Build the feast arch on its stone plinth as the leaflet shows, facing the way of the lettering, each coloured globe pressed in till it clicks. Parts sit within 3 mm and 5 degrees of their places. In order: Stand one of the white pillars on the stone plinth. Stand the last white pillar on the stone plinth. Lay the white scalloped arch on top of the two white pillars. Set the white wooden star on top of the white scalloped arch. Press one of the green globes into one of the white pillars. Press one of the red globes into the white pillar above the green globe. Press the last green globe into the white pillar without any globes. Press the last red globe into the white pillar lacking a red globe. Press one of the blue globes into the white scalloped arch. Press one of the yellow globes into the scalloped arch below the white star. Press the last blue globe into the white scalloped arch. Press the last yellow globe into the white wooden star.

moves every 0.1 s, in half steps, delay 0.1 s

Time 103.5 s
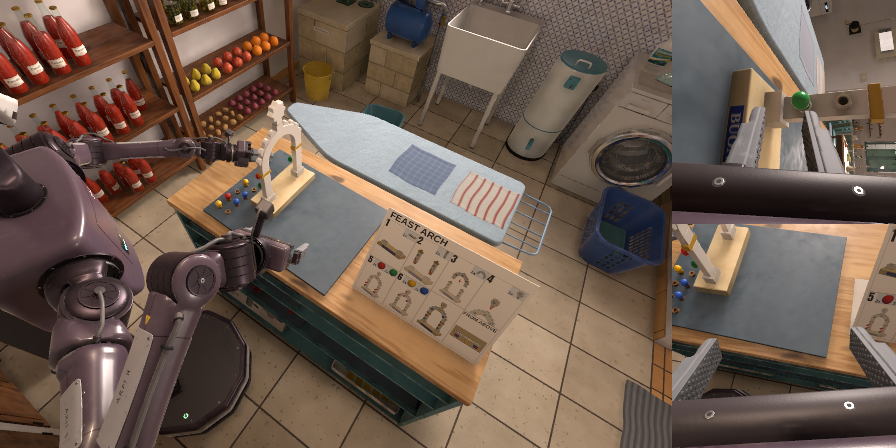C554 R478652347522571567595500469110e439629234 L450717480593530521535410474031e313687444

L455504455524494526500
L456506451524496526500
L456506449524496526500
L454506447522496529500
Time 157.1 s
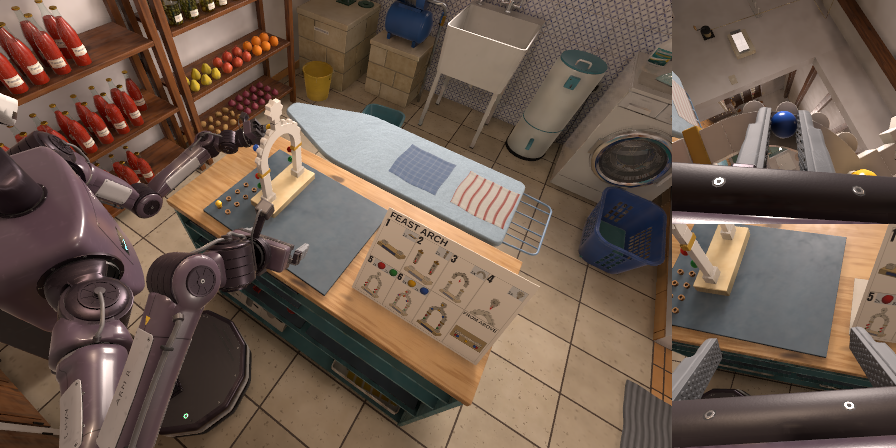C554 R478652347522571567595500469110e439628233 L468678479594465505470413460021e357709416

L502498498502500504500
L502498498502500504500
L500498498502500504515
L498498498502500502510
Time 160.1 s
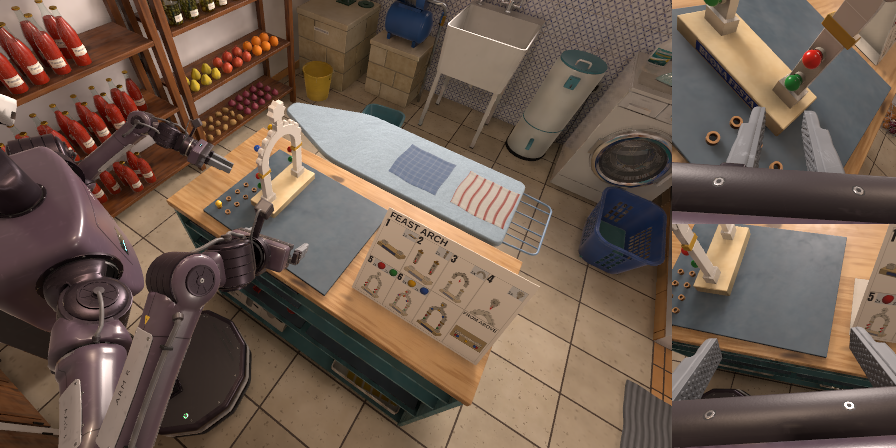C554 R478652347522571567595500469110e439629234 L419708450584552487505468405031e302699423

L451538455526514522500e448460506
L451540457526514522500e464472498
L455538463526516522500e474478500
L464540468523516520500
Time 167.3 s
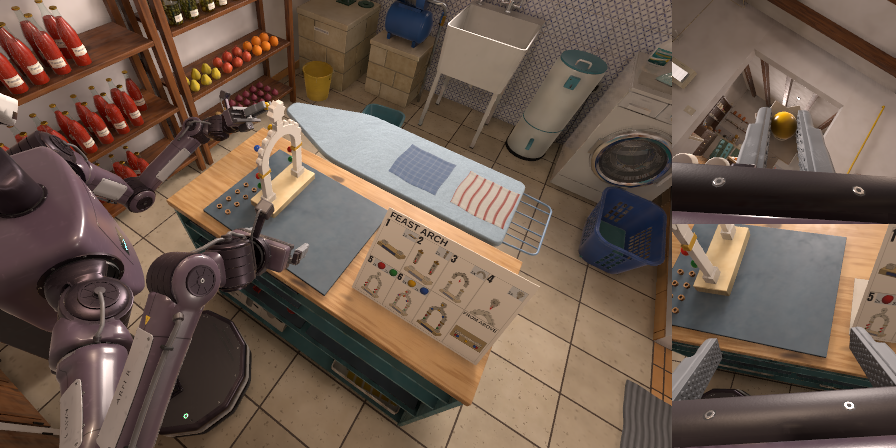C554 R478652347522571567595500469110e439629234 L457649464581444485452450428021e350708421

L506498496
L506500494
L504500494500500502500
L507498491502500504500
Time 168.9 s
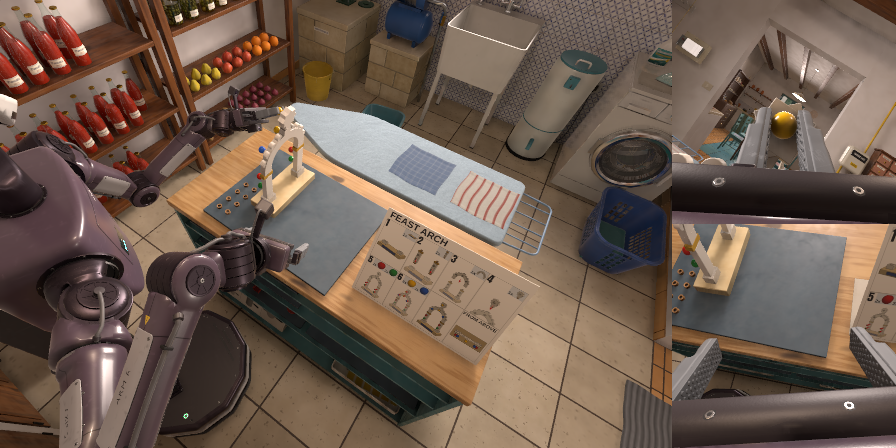C554 R478652347522571567595500469110e439629234 L467648457589458481460451423021e353706424

hold
hold
L488500505498502496500
L479500511495500492500
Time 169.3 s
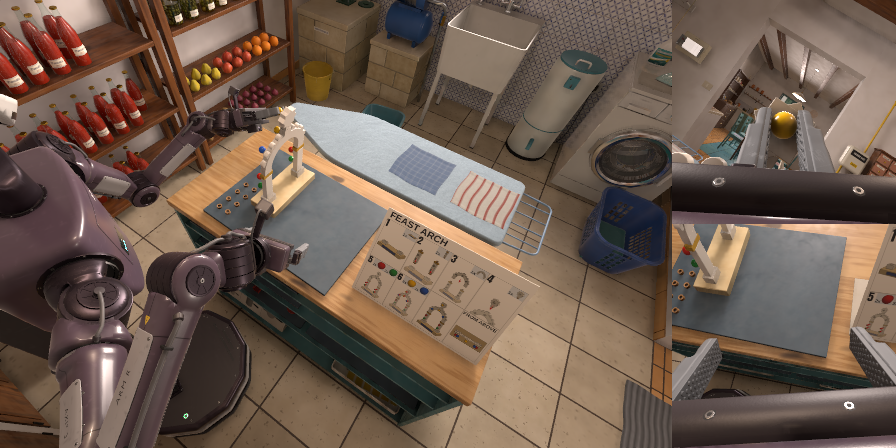C554 R478652347522571567595500469110e439629234 L467648457588457481459451423021e353706424

L477500514493500490500
L479502513493500490500
L479502513493500490500
L479502511493500490500
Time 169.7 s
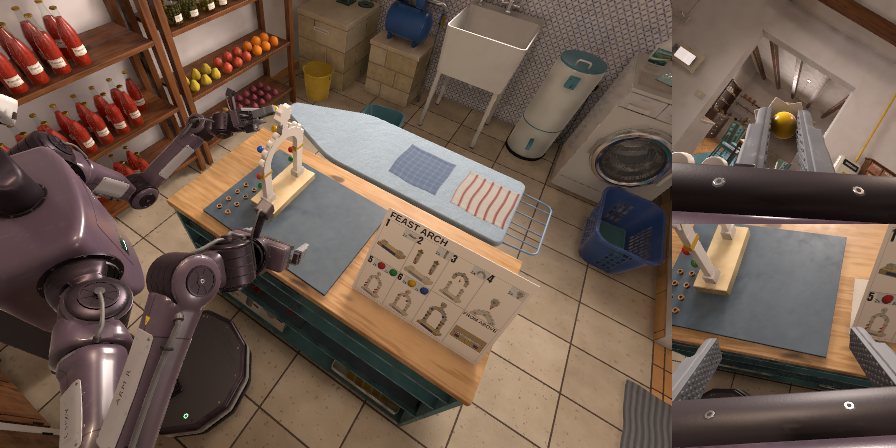C554 R478652347522571567595500469110e439629234 L463648460585450482456450426021e352707422

L477502514493500490500
L477502514495500492500
L481502511495500492500
L485500509496500494500
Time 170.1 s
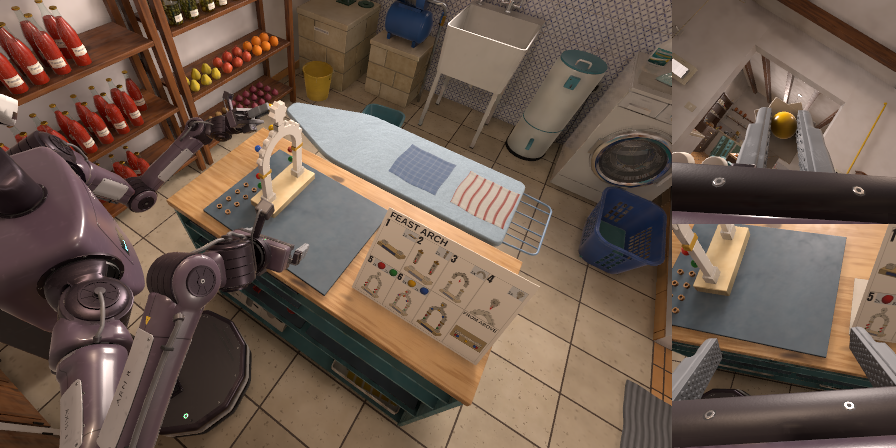C554 R478652347522571567595500469110e439629234 L459649463582444485452450428021e351708420

L490500505
hold
hold
L500498498
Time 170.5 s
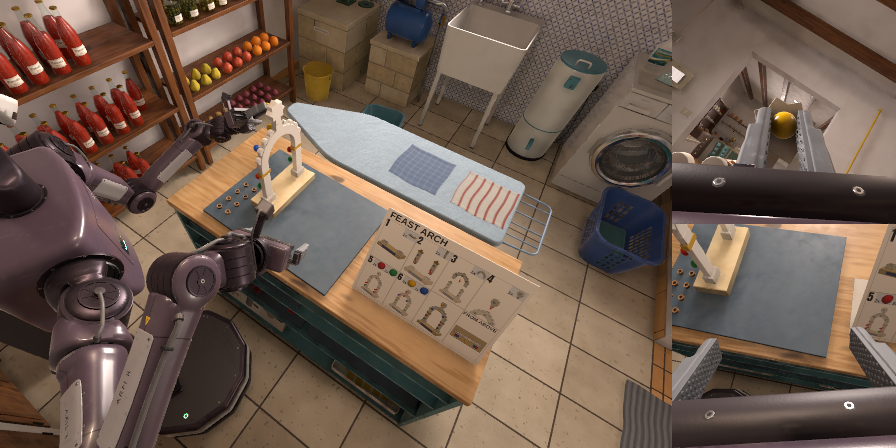C554 R478652347522571567595500469110e439629234 L458649464580442486451450429021e351709420

L502498496502500502500
L502498496502500504500
L502498498502500502514
L500500498502500500510
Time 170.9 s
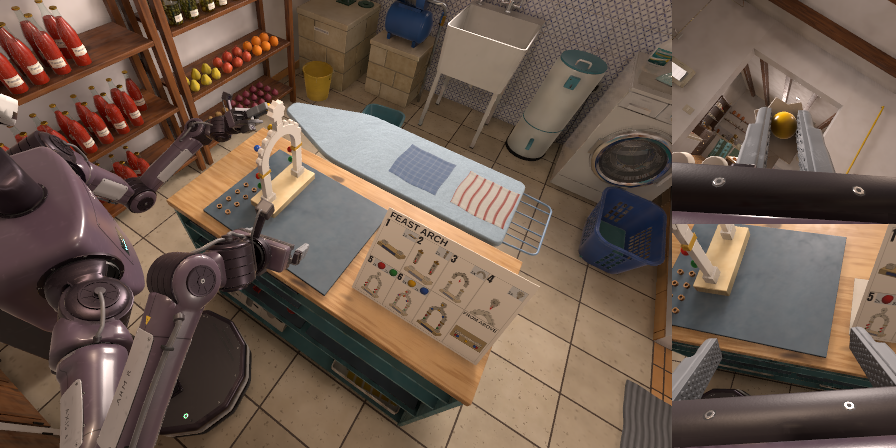C554 R478652347522571567595500469110e439629234 L459649463581444485452450428021e351708420

hold
hold
hold
hold
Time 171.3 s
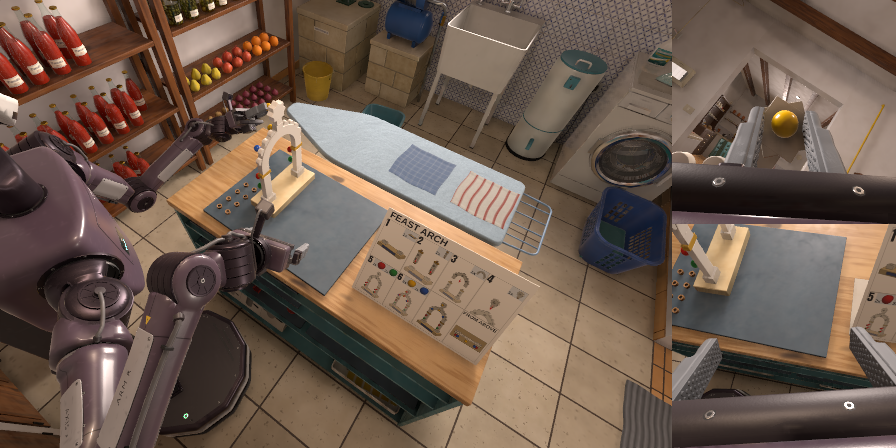C554 R478652347522571567595500469110e439629234 L459649463581444485452450428031e351708421

hold
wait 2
L479498511
L460498525500500502529
L444500536503500508500e471496518
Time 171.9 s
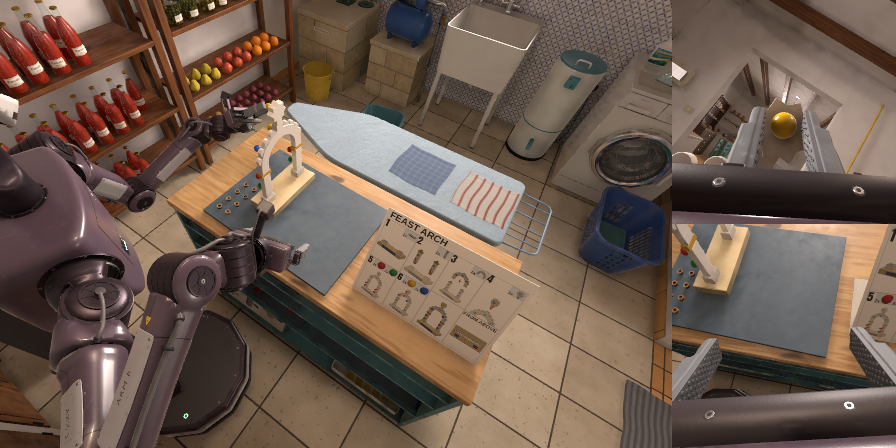C554 R478652347522571567595501469110e439629234 L455649466582445485452450428031e348708422

L435500541503500510500
L429500545
L427498547
L439498540498500494500
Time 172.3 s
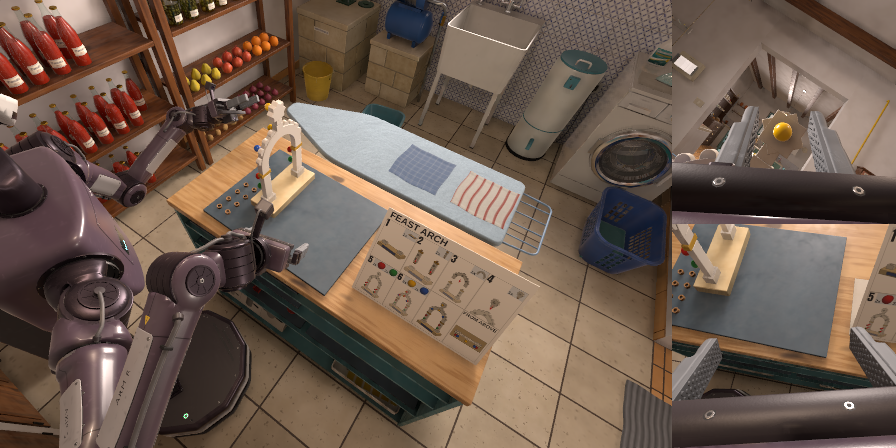C554 R478652347522571567595500469110e439629234 L440649475584448484455449427056e339707426

L454496529497500490500
L475496514499500492500
hold
hold
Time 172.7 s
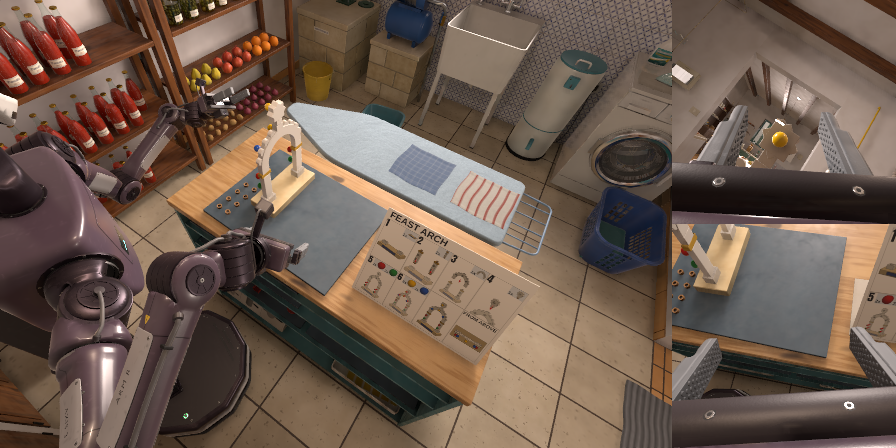C554 R478652347522571567595500469110e439629234 L434649480582444485452450428060e337706427

hold
hold
hold
hold
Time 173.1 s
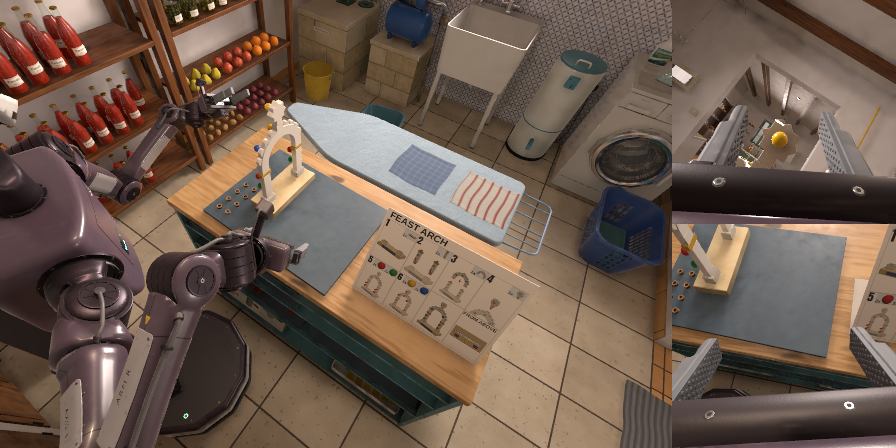C554 R478652347522571567595500469110e439629234 L434649479582444485452450427060e337707427

hold
hold
hold
hold
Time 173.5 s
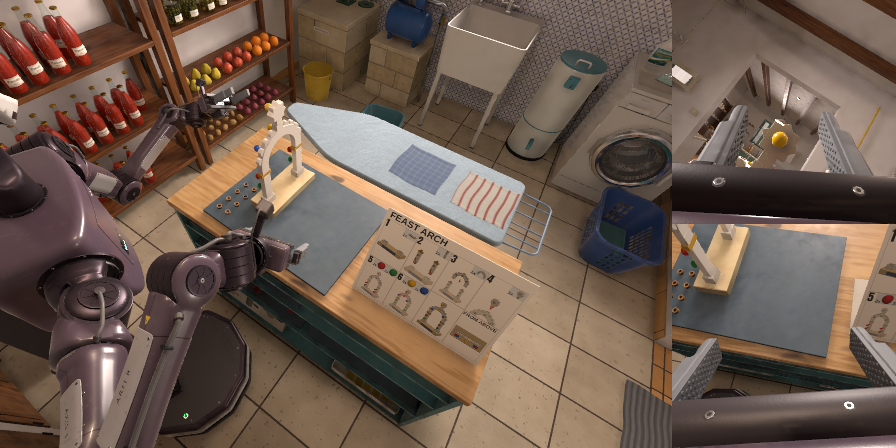C554 R478652347522571567595500469110e439629234 L434649479582444485452450428060e337707427

done
